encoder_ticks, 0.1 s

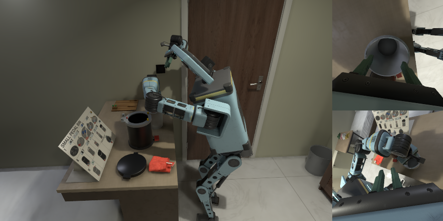R joints 133 44 -54 106 -57 86 -140, 376 -112 1366, 19 68 -71, 68 -61 -40, 20. L joints 123 3 -89 79 101 -94 -29, 475 -52 1074, 0 1 -100, -96 26 0, 78. Torso joints 452. Base. Camera 28 1190 1773, 24 -83 -50, -97 -25 -5
3559,2554,1429,3254,1395,3027,457,20,3445,2078,1031,2944,3200,982,1719,78,452,0,0,2048

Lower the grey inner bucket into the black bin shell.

3559,2554,1429,3254,1395,3027,457,20,3425,2089,1024,2959,3187,998,1722,78,452,0,0,2048
